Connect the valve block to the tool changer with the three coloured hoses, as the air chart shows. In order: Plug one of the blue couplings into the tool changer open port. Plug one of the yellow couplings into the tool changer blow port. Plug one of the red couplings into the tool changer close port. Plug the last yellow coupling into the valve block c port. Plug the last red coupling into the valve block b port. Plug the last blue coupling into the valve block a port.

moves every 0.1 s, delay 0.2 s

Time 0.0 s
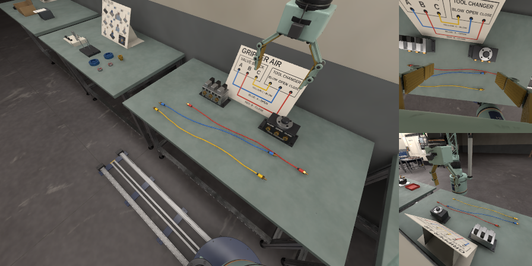C555 R583598391500600500576500435176e566455290

hold
B500495500
B500483500
B500468500
B500459500
B500460500
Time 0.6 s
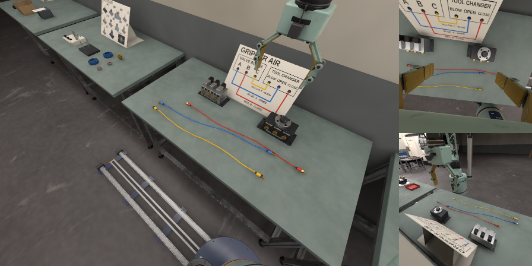C555 R583598391501600500576499435176e565455291

B500470500
B500486500
hold
hold
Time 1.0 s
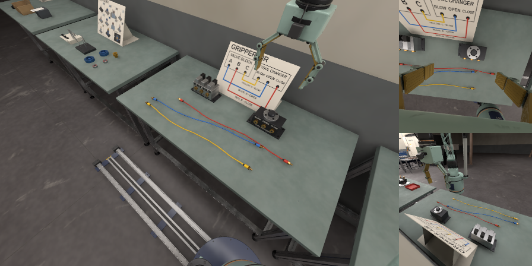C555 R583598391500600500576500436176e565455291

hold
hold
hold
R499505498500503500460
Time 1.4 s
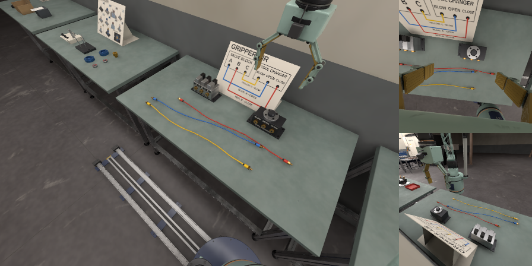C555 R583598391500600500576500435176e566455290

R497511496500508500460
R494521492500515500460
R491529488500522500460
R489538484500528500460
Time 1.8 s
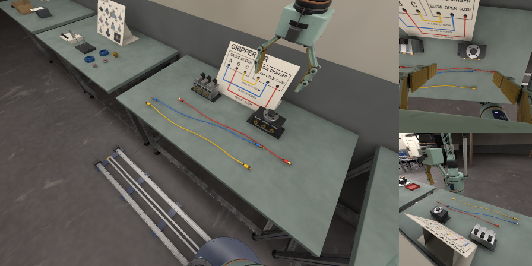C555 R582601390500600500571500430157e566455290

R488543482500531500460
R487546482501533500460
R486545481501533500460
R486546481500533500460
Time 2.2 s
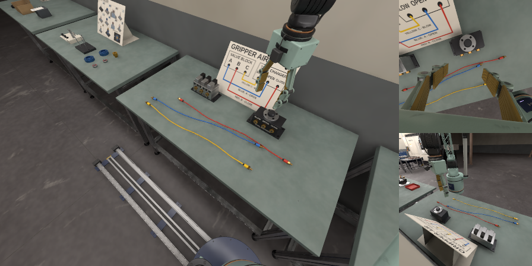C555 R577618383500600499536499407100e565457293

R487546481500533500472
R487546481500534500500
R487546481500533501500
R488547484501529501500
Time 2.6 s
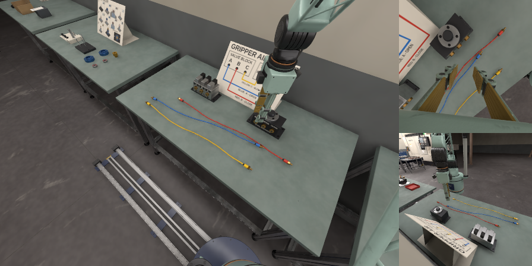C555 R572637375501600500487500401050e563461300

R490546486500525500500
R493539489500518500500
R496531494500510500500
R498521497501504501500
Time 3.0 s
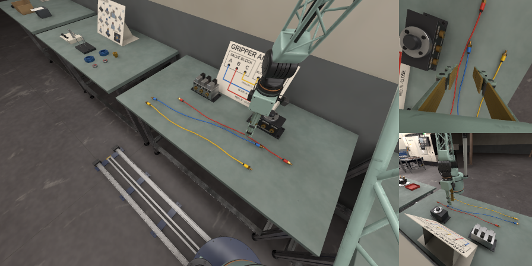C555 R567657369501600499449500414050e562468310

R499512500
R500506499
R500502500500500500500
R500500500
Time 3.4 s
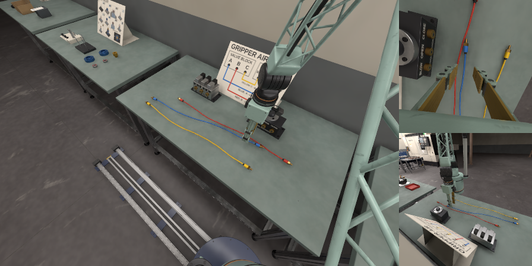C555 R566665368500600500443500418050e562474317

hold
R500500500500500500472
R500504500
R500509501
R500513501
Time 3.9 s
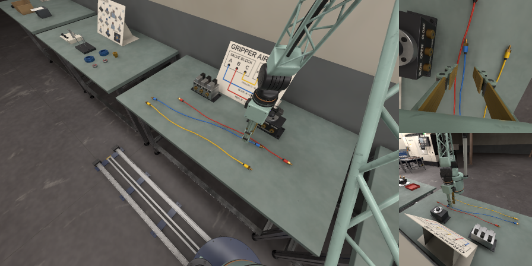C555 R566665368500600500443500418050e562474317

R500515500
R502516499
R505514498
R510508495500499500500
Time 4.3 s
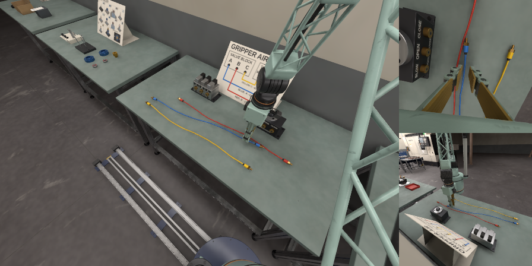C555 R566670368500600500443500418022e562478321

R515503492501497500505
R518500491501497500500
R518500491500497500500
R518500491500497500500
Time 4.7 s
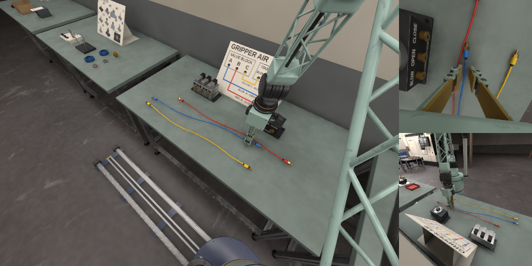C555 R570674366500600500445500417023e565480323

R518500491500497500500
R515500492499497499500
R511501495499498499473
R505500497
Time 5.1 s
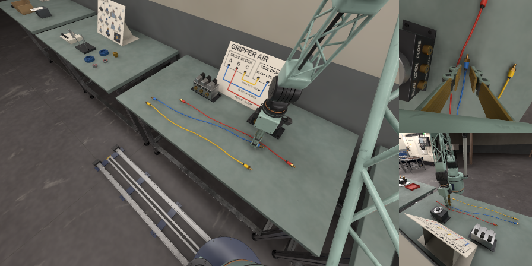C555 R578674362499600501449500414027e571479321

hold
hold
hold
hold
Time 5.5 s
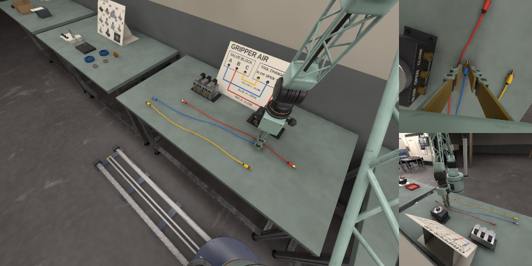C555 R580674361500600500450500413017e573479320

hold
hold
R500493500
R500486500500499500500
R500478501500496500500
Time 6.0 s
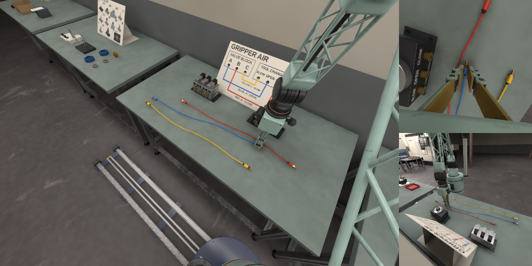C555 R580674361500600500450500413014e573479321

R500476502500492500500
R500482504500485500500
R500491506499478500500
R500499509499471500500
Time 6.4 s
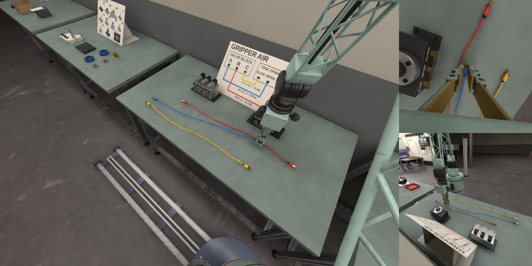C555 R580666361500600501455501410014e572473314

R499500509499466500500
R499500509501465500500
R499501509501465500500
R499501509501465500500
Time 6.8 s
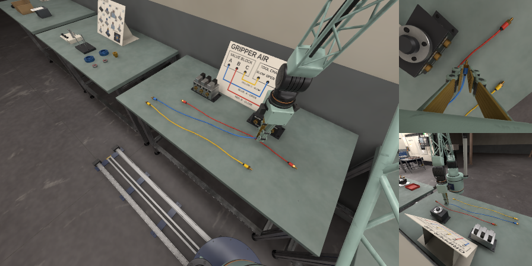C555 R580664364500600499494499400014e571473314

R499500510500465500500
R499500509500468500500
R500500508500471500500
R502501509501476500500
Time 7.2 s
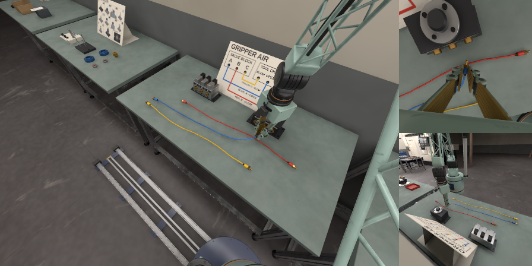C555 R580664368500600500544500410014e571474316

R504501510501482500500
R506501510500489500500
R506501509500495500500
R504501505
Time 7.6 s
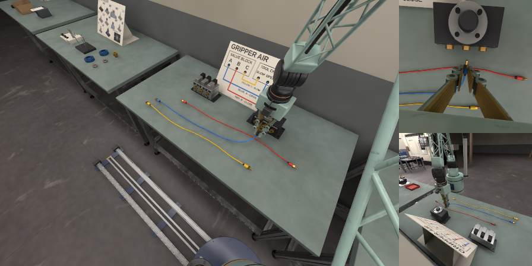C555 R581664372500600500573500432014e571475317

hold
hold
hold
R503499504500499500500
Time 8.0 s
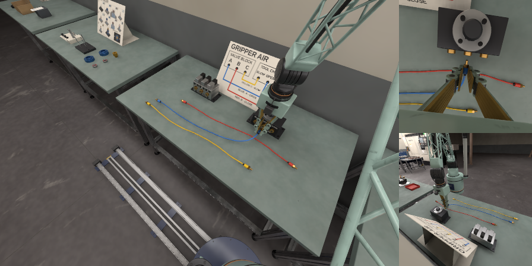C555 R582665374500600500576500435014e572477318

R506500508
R508500509
R507500509
R507499509
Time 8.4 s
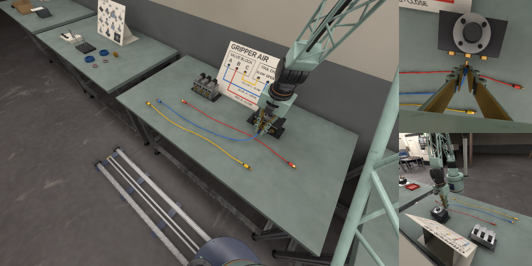C555 R583664376500600500577500436014e573477319

R507500508
R508500509
R507500509
hold
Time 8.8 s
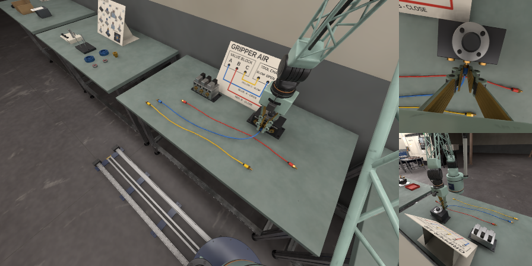C555 R586665379499600499577500436014e575479320

hold
R502500502
R500500500
R499500499
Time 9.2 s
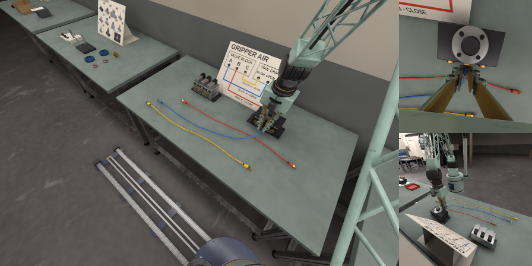C555 R587665380499600499577500436014e575479321

R498499498
hold
R499499498
hold
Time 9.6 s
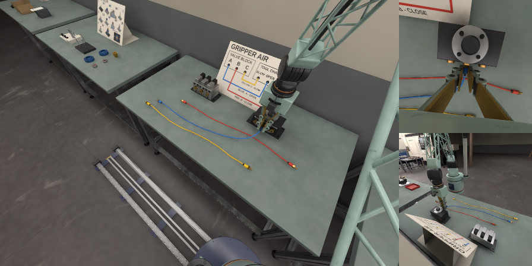C555 R587665380500600501577500436014e575479320

hold
R500500500500500500500
hold
hold
hold
R499500500500500500520
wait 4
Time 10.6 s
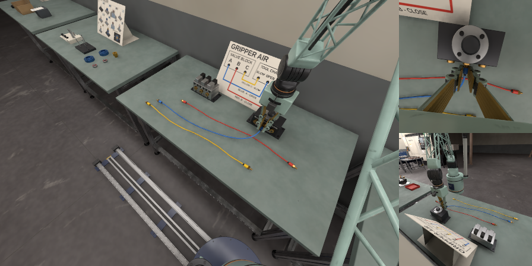C555 R587665380500600501577500436022e575479320

hold
R500497500
R499492499499500500500
R498485497
R497479496500503500500
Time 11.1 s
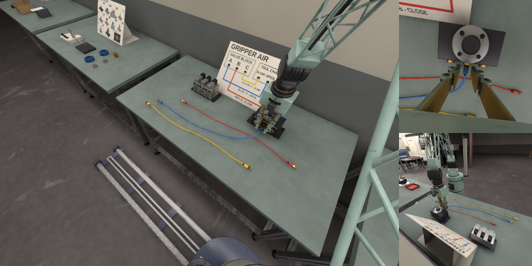C555 R586664380500600501577500436034e574478320

R496479491500507500500
R492487484500514500500
R487496477499521500500
R483501470499527500500
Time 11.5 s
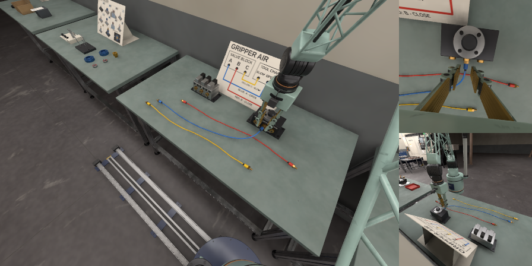C555 R585657378500600501574500432034e573473314

R482503466499531501500
R481504463500533501500
R480505463499534501500
R479506462499534501500
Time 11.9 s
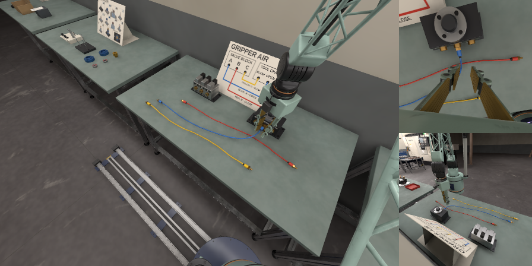C555 R579656366500600501544500410034e569468309

R480510463499533501500
R480512463499533501500
R481513464498532501500
R483513466498530501500
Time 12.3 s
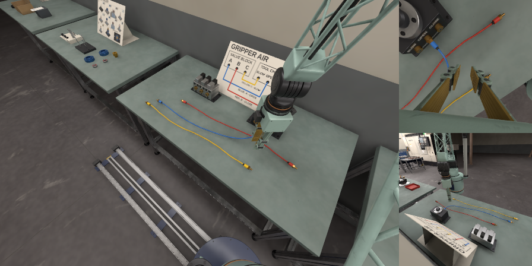C555 R570659350500600502495502400034e564465306

R484511471499526501500
R487508476499521501500
R491506482499516501500
R494505489498511501500
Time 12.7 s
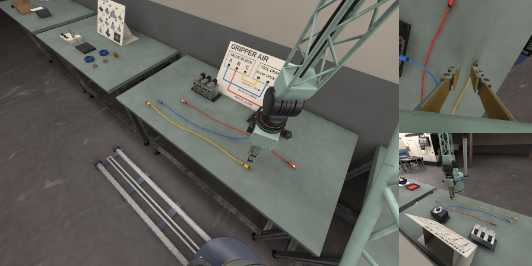C555 R563664336500600501453501412034e560465306

R497503493499506500500
R499501497499502500500
hold
hold
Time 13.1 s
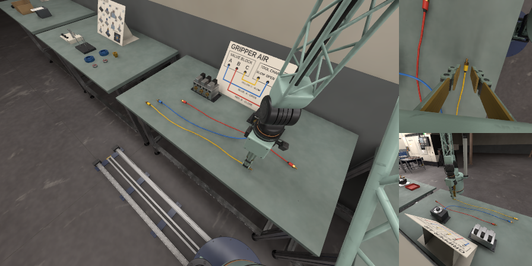C555 R560667331500600501438501421034e558466307

hold
R500505501500500500496
R500510501
R500515501500499500500
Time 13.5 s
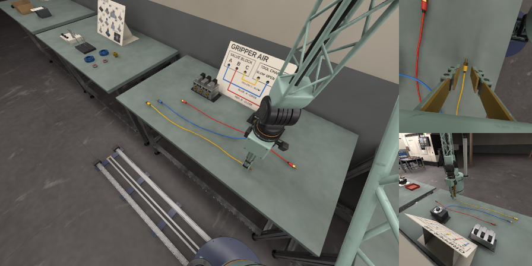C555 R560666331500600500438500421034e558466307

R500516501
R500514502500499500500
R500509501500499500470
R500503500
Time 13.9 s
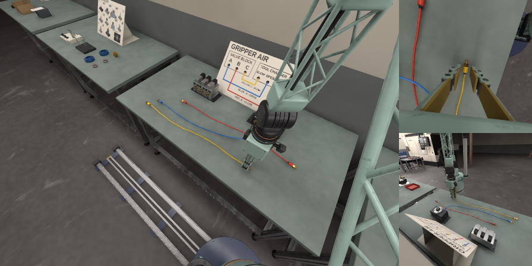C555 R560672331500600500439500421030e559471313

hold
R500501500
hold
hold
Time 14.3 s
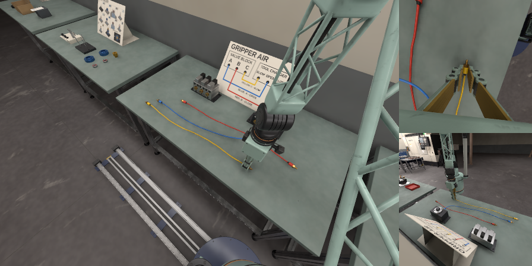C555 R560674331500600500440500420014e559473315

R500494500
R500486500
R500472500
R501464501499499500500
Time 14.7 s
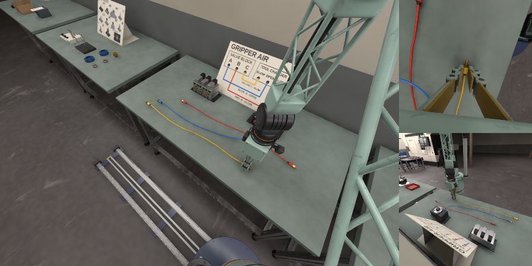C555 R560674331500600500440500420014e559472315

R502465505499495500500
R503474512499489500500
R505486522499481500500
R507495530499475500500
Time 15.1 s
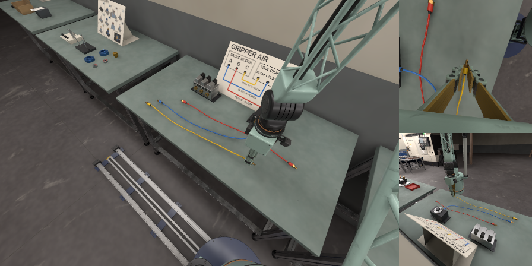C555 R560661332500600500442501419014e558462302

R509501537500470500500
R509502539501467500500
R510501540502465500500
R510501540502465500500
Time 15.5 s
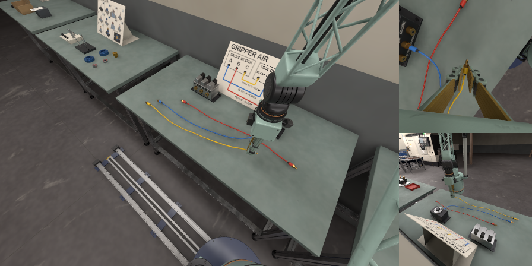C555 R563657343500600498473498404014e560462302

R510501540501466500500
R510501540501466500500
R510502539502466500500
R509502537502468500500
